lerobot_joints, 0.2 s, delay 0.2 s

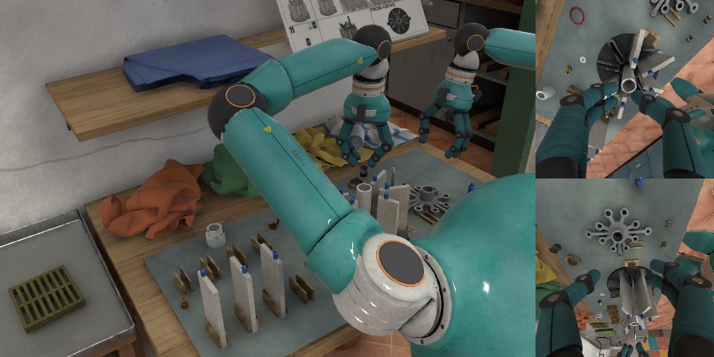R joints 98 94 -48 117 117 -90 -128, 428 -251 188, 0 26 -97, -100 0 0, 69, tips 0 -44 146, 12 42 147, -12 43 146. L joints 139 43 -76 98 -65 95 -60, 418 -20 236, 2 1 -100, -84 -54 -2, 17, tips 0 18 145, 12 -17 147, -12 -17 147. Torso joints 381. Base. Camera -257 574 753, 74 -41 -53, -51 -86 -6
{"right_j1.pos": 98.0, "right_j2.pos": 93.5, "right_j3.pos": -48.5, "right_j4.pos": 116.8, "right_j5.pos": 117.5, "right_j6.pos": -89.9, "right_j7.pos": -127.6, "right_grip.pos": 55, "right_thumb_x.pos": 0.0, "right_thumb_y.pos": -43.5, "right_thumb_z.pos": 145.6, "right_index_x.pos": 11.5, "right_index_y.pos": 42.5, "right_index_z.pos": 146.7, "right_middle_x.pos": -11.5, "right_middle_y.pos": 42.8, "right_middle_z.pos": 146.4, "left_j1.pos": 139.1, "left_j2.pos": 42.9, "left_j3.pos": -75.8, "left_j4.pos": 98.2, "left_j5.pos": -64.7, "left_j6.pos": 94.7, "left_j7.pos": -59.8, "left_grip.pos": 14, "left_thumb_x.pos": 0.0, "left_thumb_y.pos": 17.7, "left_thumb_z.pos": 145.4, "left_index_x.pos": 11.5, "left_index_y.pos": -16.6, "left_index_z.pos": 146.5, "left_middle_x.pos": -11.5, "left_middle_y.pos": -16.5, "left_middle_z.pos": 146.8, "t1.pos": 381.1, "forward.pos": 0.0, "left.pos": 0.0, "turn_left.pos": 0.0}

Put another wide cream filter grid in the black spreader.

{"right_j1.pos": 98.2, "right_j2.pos": 93.5, "right_j3.pos": -48.4, "right_j4.pos": 116.7, "right_j5.pos": 117.5, "right_j6.pos": -90.1, "right_j7.pos": -127.5, "right_grip.pos": 55, "right_thumb_x.pos": 0.0, "right_thumb_y.pos": -43.8, "right_thumb_z.pos": 145.6, "right_index_x.pos": 11.5, "right_index_y.pos": 43.1, "right_index_z.pos": 146.7, "right_middle_x.pos": -11.5, "right_middle_y.pos": 42.8, "right_middle_z.pos": 146.4, "left_j1.pos": 138.5, "left_j2.pos": 56.6, "left_j3.pos": -75.8, "left_j4.pos": 109.6, "left_j5.pos": -61.3, "left_j6.pos": 94.5, "left_j7.pos": -45.7, "left_grip.pos": 14, "left_thumb_x.pos": 0.0, "left_thumb_y.pos": 17.8, "left_thumb_z.pos": 145.4, "left_index_x.pos": 11.5, "left_index_y.pos": -16.7, "left_index_z.pos": 146.5, "left_middle_x.pos": -11.5, "left_middle_y.pos": -16.6, "left_middle_z.pos": 146.8, "t1.pos": 380.1, "forward.pos": 0.0, "left.pos": 0.0, "turn_left.pos": 0.0}
